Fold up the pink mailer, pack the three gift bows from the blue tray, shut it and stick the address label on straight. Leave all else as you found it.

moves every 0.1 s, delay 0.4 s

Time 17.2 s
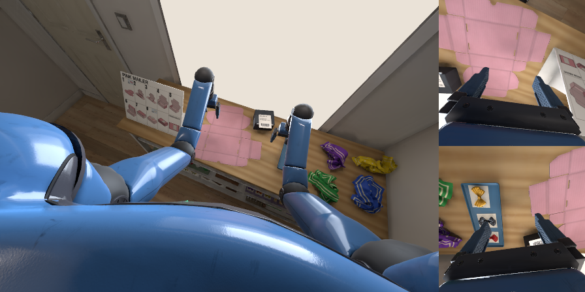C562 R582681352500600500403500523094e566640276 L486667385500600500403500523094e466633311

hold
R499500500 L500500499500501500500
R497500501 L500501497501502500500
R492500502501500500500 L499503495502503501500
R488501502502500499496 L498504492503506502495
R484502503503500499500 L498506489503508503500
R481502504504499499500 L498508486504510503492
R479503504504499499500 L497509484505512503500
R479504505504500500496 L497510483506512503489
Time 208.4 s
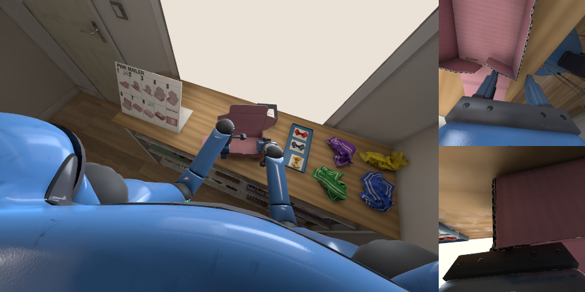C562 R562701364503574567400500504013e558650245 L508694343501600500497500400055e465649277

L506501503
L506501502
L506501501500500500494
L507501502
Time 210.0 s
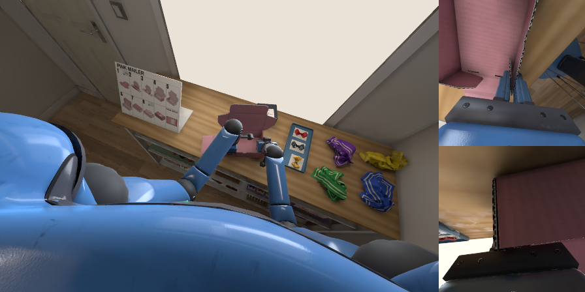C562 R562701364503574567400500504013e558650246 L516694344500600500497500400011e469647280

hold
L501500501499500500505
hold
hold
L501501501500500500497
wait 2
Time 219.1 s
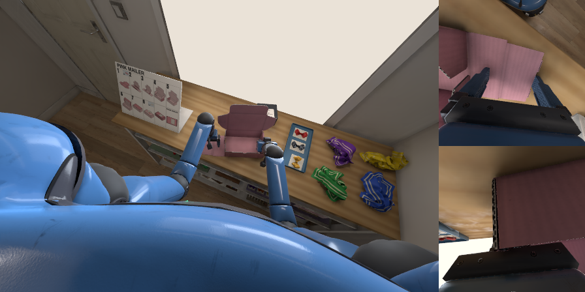C562 R562701364502574567400500504013e559650245 L488705360503600499400503503092e462647285

L504496500
L505496501
L505496501
L505495501
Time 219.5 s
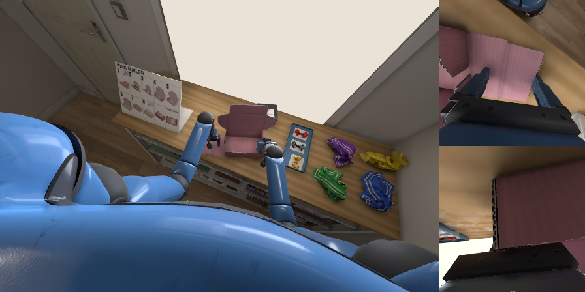C562 R562701364502574568400500504013e559650245 L488703360503600499400503503092e462647284

L505495501
L506495501
L505496500
hold
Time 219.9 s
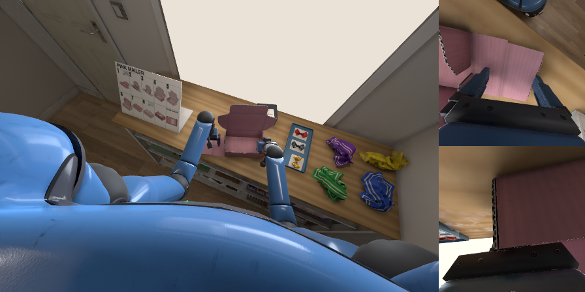C562 R562701364503574568400500504013e559650245 L488702360503600499400503503092e462647285

hold
hold
hold
hold
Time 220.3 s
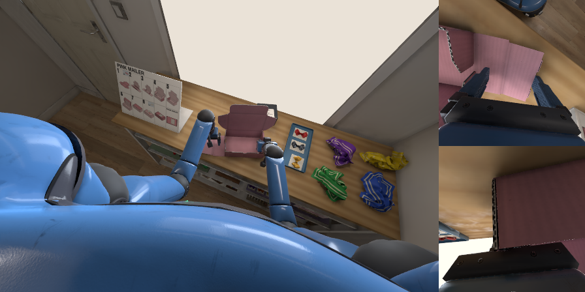C562 R562701364503574568400500503013e559650245 L489700360503600499400503503092e462647285

L505499501
L506497501
L506495501
L506495501
L506495501
L506495501
L506495501
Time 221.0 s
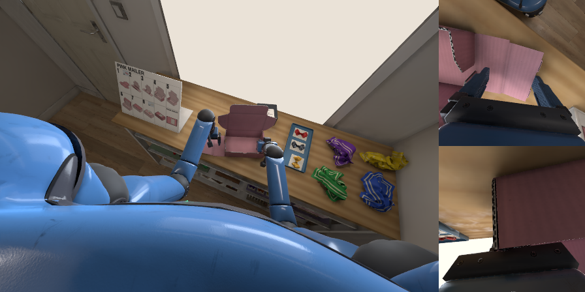C562 R562701364503574568400500504013e559650245 L489699360503600499400503503092e462647285

L506495501
L506495501
L506495500
L506495500
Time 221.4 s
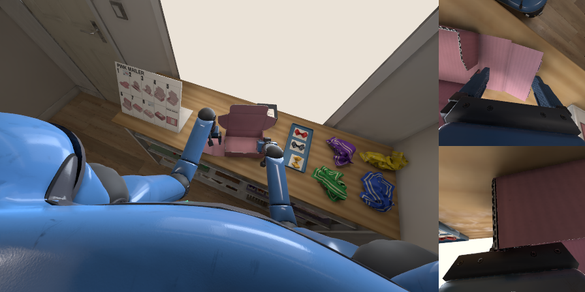C562 R562701364503574567400500504013e558650245 L490696360503600499400503503092e462647286

L505495501
L504495501
L503495501
L503496501
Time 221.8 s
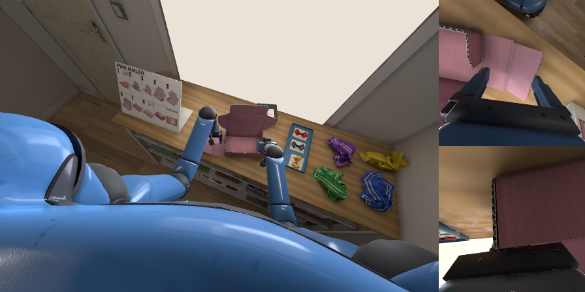C562 R562701364503574568400500504013e558650245 L491694360503600499400503503091e463646286

L503496501
L504496501
L504495501
L504495501
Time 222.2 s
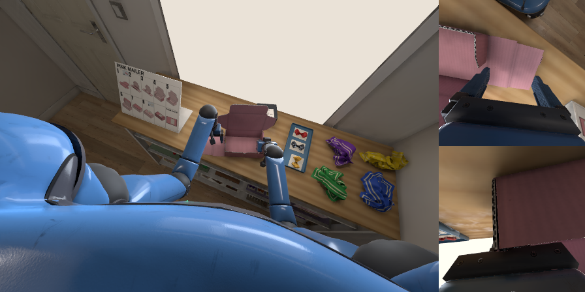C562 R562701364502574568400500504013e558650245 L492691360504600499400504503090e463646286

L504496501
L504496501
L503496501
L503496501
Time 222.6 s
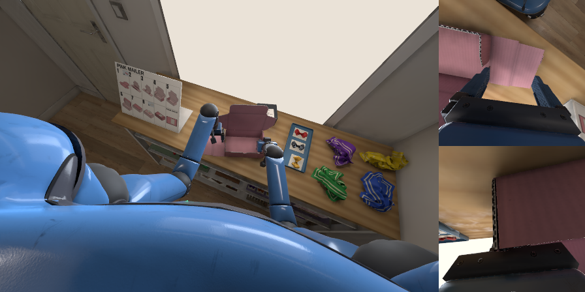C562 R562701364502574568400500504013e558650245 L494690360504600499400504503090e463646287

L504496501
L505496501
L504496501
L504496500
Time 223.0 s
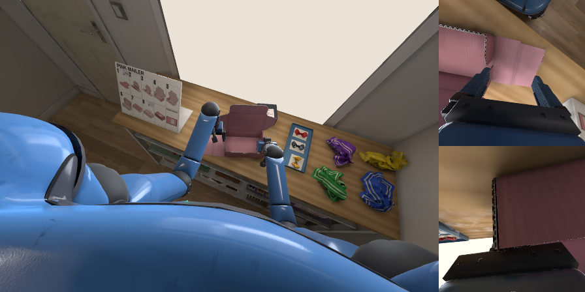C562 R562701364502574568400500503013e558650245 L495687360504600499400504503090e464646288

hold
L502499501
hold
hold
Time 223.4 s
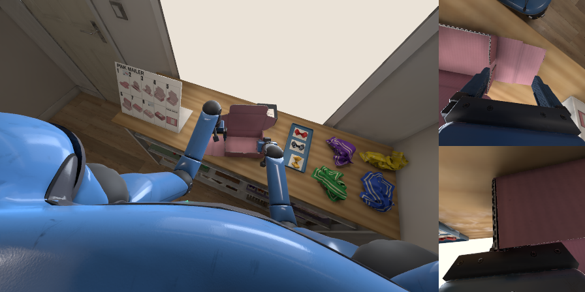C562 R562701364502574568400500503013e558650245 L496686360504600499400504503090e465645288

L501501501
hold
hold
R501506501503500500490 L499501501500500499497
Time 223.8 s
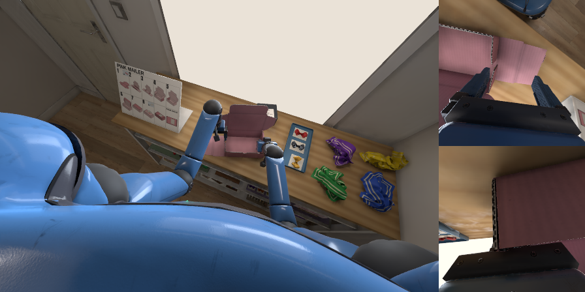C562 R562701364502574568400500503013e558650245 L497685360504600499400504503090e465645289

L496501502500500499486
R501505501 L492500502500500498500
R501504501 L489500502500500496471
R500503500 L485501502501500495500
L483501502501500494482
R500503500 L482501501500500494500
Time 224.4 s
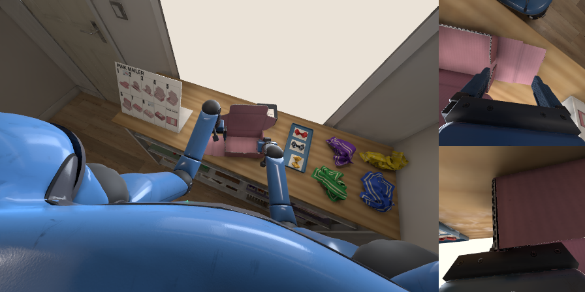C562 R562701364502574568400500504013e558650245 L495685360506600499400506503076e464646288

L481502501500500493482
L482503502501500491500
L483503502502500489482
R501503501502500501500 L484504501501499488500
